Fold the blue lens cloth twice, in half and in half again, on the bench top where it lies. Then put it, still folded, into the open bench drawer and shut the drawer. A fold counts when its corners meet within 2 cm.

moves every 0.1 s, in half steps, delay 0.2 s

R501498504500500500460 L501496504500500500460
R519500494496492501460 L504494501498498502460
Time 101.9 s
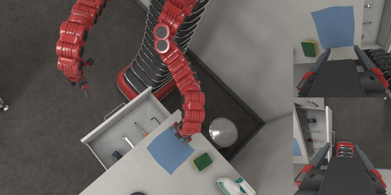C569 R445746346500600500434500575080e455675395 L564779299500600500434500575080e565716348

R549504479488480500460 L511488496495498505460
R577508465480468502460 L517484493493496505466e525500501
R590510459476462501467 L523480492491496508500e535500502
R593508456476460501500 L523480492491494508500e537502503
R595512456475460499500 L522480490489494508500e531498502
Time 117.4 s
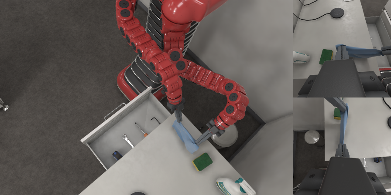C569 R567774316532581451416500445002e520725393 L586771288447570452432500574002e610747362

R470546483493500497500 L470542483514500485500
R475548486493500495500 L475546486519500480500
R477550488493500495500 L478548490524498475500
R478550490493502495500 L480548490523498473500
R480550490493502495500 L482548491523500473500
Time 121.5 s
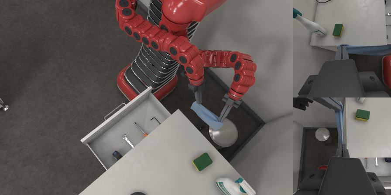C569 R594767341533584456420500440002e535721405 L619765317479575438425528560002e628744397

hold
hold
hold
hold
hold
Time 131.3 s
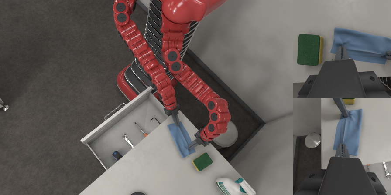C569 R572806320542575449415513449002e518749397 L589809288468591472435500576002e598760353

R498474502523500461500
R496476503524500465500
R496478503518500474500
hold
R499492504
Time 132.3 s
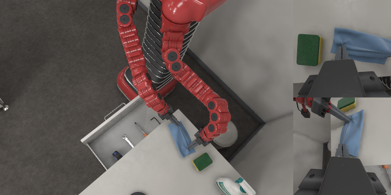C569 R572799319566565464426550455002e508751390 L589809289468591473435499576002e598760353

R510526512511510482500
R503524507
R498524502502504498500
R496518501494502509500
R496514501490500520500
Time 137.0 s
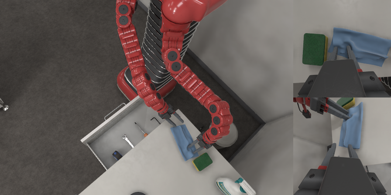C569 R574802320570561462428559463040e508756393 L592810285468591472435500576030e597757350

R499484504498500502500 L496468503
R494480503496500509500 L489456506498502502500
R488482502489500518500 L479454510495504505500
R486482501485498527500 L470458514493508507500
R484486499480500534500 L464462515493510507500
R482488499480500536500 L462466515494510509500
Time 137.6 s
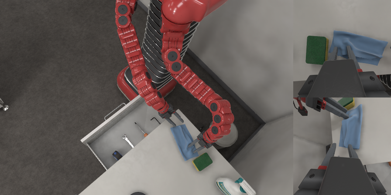C569 R573800320567563461426555461040e508755394 L590804286467590472435500576030e598755350

R479490498479500539500 L460470516494510509500
R477484496479500539500 L458468516494510511500
R481484495479500539500 L459468518494510511500
R479486498479502539500 L459468518494510511500
R481486497480500536500 L463470517494510509500
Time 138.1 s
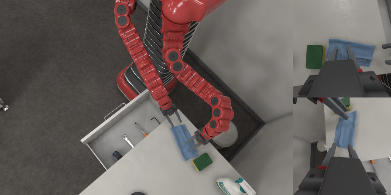C569 R569797319549572451415527455040e515753398 L582797288460587470441500580030e600755354

R486488499487500527500 L474476511
R492492501492500514500
hold
hold
R500500502
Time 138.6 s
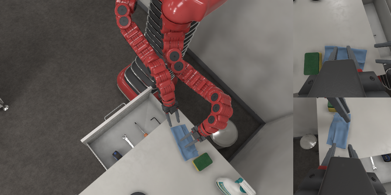C569 R565795318532575443412502453040e522752402 L575792291454583470445500584030e602756356

L499500504498502500540
L497512507498506502540
L494526509497512505540
L492534512497516507540
L490538512495518507532
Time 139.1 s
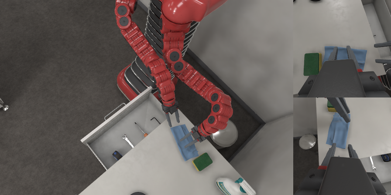C569 R565795318532575442412502453040e523752403 L575793291453583470446500584034e602756356

L490538514497518505500
L492538514497518505500
L494536513497516505500
L496534509497512505500
L497528507
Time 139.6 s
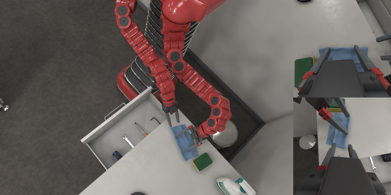C569 R565795318532575442412502453040e523752403 L573801293446580475457500590080e602762356

L499522504
L499520504
L499518504
L501512504
L500504502
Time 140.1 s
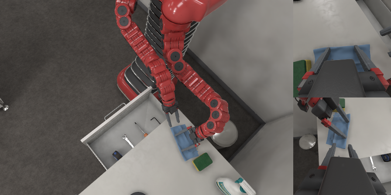C569 R565795318532575442412502453040e523752403 L573808294443578477462500593080e602766357

hold
L500502502
hold
L503502504
L510502512500496498500
L523502522500492498500
L531502533500488500500
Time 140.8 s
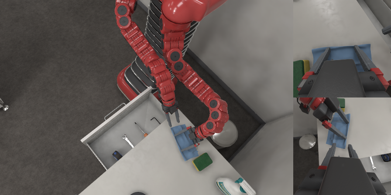C569 R565795318532575442412502453040e523752403 L573809294442578477462500593080e602767357

L535502534500488500500
L535502534500488500500
L533502534500488500500
L533502534500488500500
L533502534500488500500
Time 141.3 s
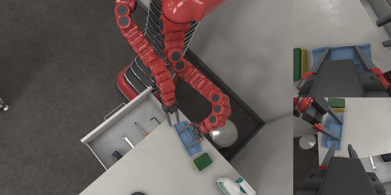C569 R565795318532575442412502453040e523752403 L579809300445578472455500589080e606769364

L535502534500488500500
L535502534500488500500
Re498498498 L535504534502488500500e519494545
Re506504497 L535504534502490498500e512488544
L535504536502490498500e517486548
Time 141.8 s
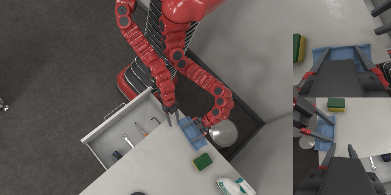C569 R565795318532575442412502453040e523752403 L587809307447578467446500584080e612770376

L535502536500488498500e517496548
L535502534500488500500
L533504533500488500500
R500496502 L523504524
hold
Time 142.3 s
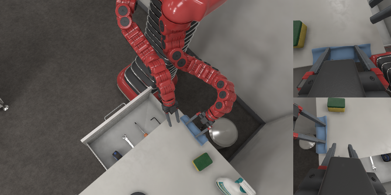C569 R565795318532575442412502453040e523753403 L593809313450578463440500580080e615769384

hold
hold
hold
hold
hold
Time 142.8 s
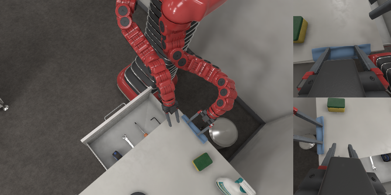C569 R565795318532575442412502453040e523753403 L595809315451578462439500579080e617769388

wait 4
R498500511498494500467 L486502490
R495504519498490498500 L470502479502498498500
R493506526498486498500 L453502468
R490504524496486499500 L447502467
R492506524498484498500 L447502467500496500500
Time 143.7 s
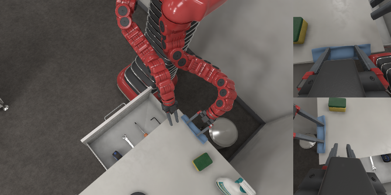C569 R565795320533575443413502451021e523754404 L593809314451578462438500579080e616769386

R496506523498486498500 L447502469
R495504517498490498500 L447502469
R499504514 L445502468500496500500
R500502510 L445502468500496500500
R500502508 L445502470500494500500
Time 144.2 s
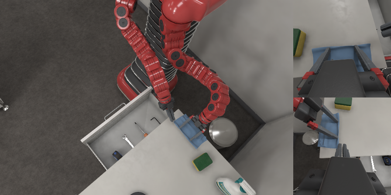C569 R564797324540573445418501442003e521759408 L582809307452579461437500578080e611770381

R501502506 L445502470
R501502506 L446502472500494500500
R503502506 L445502470
R501502506 L448502471500494500500
L461502479
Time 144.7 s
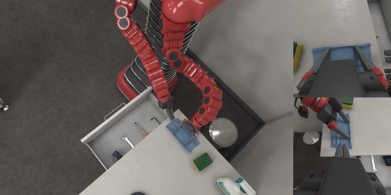C569 R564798326541573445419501442003e522760410 L570809300454579460434500575080e603771374

hold
R500500502
hold
hold
R500498502
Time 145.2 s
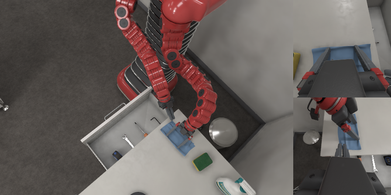C569 R564798326541573445419501442003e523761410 L564809296454579459433500574080e600771371

hold
R500498502
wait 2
R511508492503496495500
R519520484506492491500
R524530477510490488500
R522532477512492486500
R519528480510494486500
R515524483508494488500
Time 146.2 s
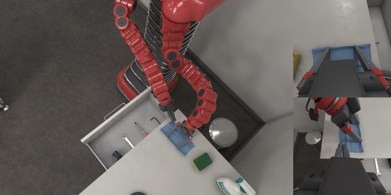C569 R567802324545573449421506439003e518759405 L564809296454579458433500574080e600771372

R508520490504496491500
R503516495
R503514504
R505510507
R508504509
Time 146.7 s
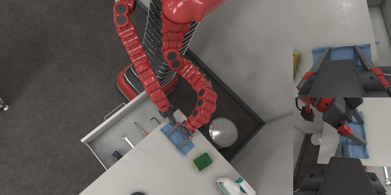C569 R570808320552572454424515437003e512755396 L564809296454579459433500574080e600771372

R508502513
R511500514
R511500516
hold
hold
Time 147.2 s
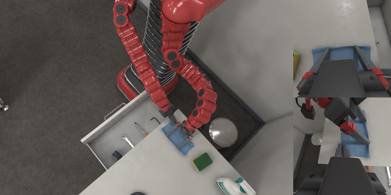C569 R571809321553571454424515437004e513756398 L564809296454579459433500574080e600771372

hold
L498502502500500500500
hold
L498500502
L500486502
L504472501
L518462501502500498500
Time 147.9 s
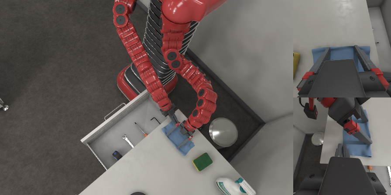C569 R572809322553571454424515437004e514757399 L564809297454579459433500574080e600771372

L535464504
L549472503503502495500
L556478506505502495500
L558480505505502495500
L560480505505500495500
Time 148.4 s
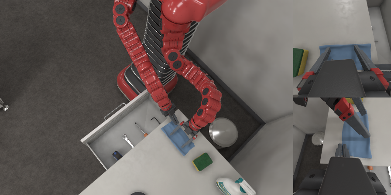C569 R572809323553571454424515437004e514757399 L570803297455580460433500574080e603767370

L560480505505502495500
L556482504505502493500
L541486502
hold
hold
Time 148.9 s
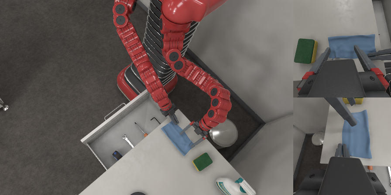C569 R572809323553571454424515437004e514757399 L583800297458583463434500575080e607761368

hold
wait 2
L502512510504500501500
L503528518505500505500
L502538522507500507500
L502538520
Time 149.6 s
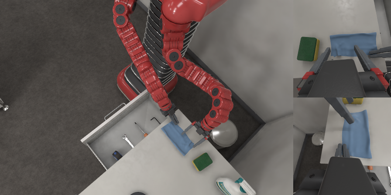C569 R572809323553571454424516437003e514757399 L584800297459584464434500575080e607760367

L500530512505500503500
L501524508
L502516502
L504510497
L507504493
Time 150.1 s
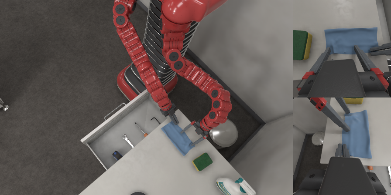C569 R572809323553571454424515437003e514757399 L585808300456584468434494575080e607765369

L510502490
L512502490
L512502490
hold
L506502497
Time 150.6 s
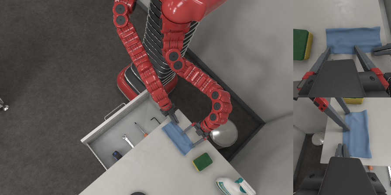C569 R572809323553571454424516437003e514757399 L586809299456584467435495575080e607765367

hold
hold
hold
R498486502 L502488502
R494472503 L500472502
R485460505499504504500 L491460506498500500500
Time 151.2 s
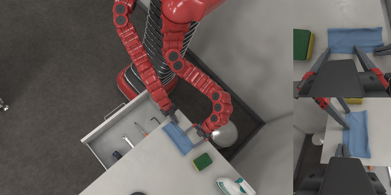C569 R572809323553571454424516437003e514757399 L587809297456584467435495575080e606764366

R472454511497508507500 L479456510
R458456516496510511500 L468458514496500499500
R450458517496514511500e520508541 L462460515494500499500
R444460515496514511500e532516543 L458464516
R442464517496516513500e549520542 L458464516494500501500
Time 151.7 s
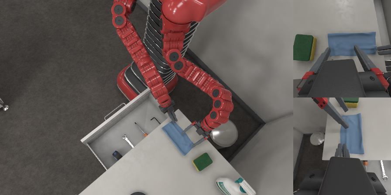C569 R567801324548573451421511440003e514756403 L583801298457583466434496575080e607761367

R440466517496516513500e549520535 L460464514494500501500
R444468519496516513500 L460464514
R460478514498512511500 L471474509496502501500
hold
R496494503
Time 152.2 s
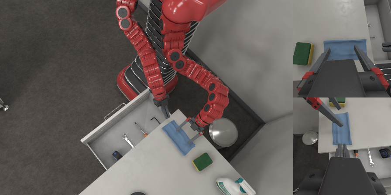C569 R554793328536575444414504449003e523760411 L575794301457582463434500575080e607759371

hold
R500496502
R493496503500502500540 L499496504
R454494503500510500540
R409490505502518500540
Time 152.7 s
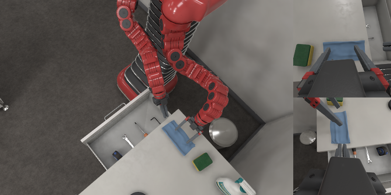C569 R553793328533576444413502450003e525759413 L574794301457582463434500576080e607759371

R373490506504524499540
R363490506504526499529
R360492504504528499500
R361492506506528501500
R360490504506528501500
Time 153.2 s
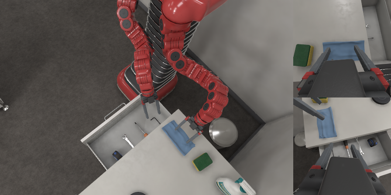C569 R532791329526576440407503463060e520761414 L574794302456582463435500576080e607759371

R359490506506528501500
R361488506506528501500
R359490506506528501500
R359490506506528501500
R361490510504528499500
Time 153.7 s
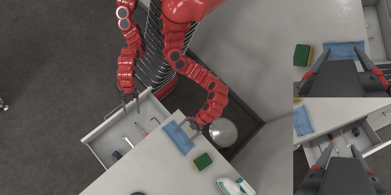C569 R502789330514578439402504483060e509761412 L574794302456582463435500576080e607759371

R362490512504528499500
R361488516504528499500
R362488522504528499500e430484495
R363488528504528499500e438474504
R367492537504528501500e443470509
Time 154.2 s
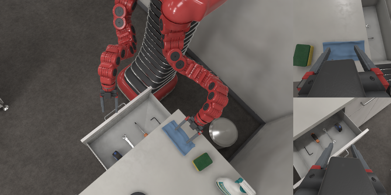C569 R473787332502580440400505504060e492760409 L574794302456582463435500576080e607759371

R368490543504530501500e443472511 Le498498500
R369490551504530501500e443480513
R371492559504530499500e437484514
R374494564506530499500e440492515
R379494572506530499500e442496515 L500498502
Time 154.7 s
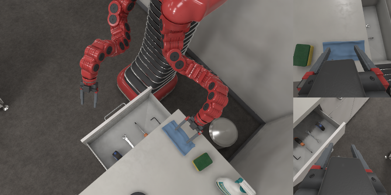C569 R444786340489582444403505525060e480755411 L574794302457582463434500576080e607759372

R384496577504530499500e444494519 L500512502496500503500
R385496581504530499500e445490523 L502524502495500505500
R388498586504530499500 L501536504491502508500
R390496588506528501500 L501538506492502510500
R391496590506528501500e440492526 L501538506492502510500
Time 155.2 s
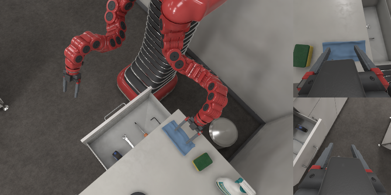C569 R418786356479584450411505546060e468753415 L574796301455580461435500576080e607760373

R391498590506528499500e439492532 L503536504492502510500
R391498590504530499500 L503532504493502507500
R391498590504530499500 L501530504495502505500
R391498590504530499500e422492539 L500524502
R392498587506528499500e421488543 L500520502
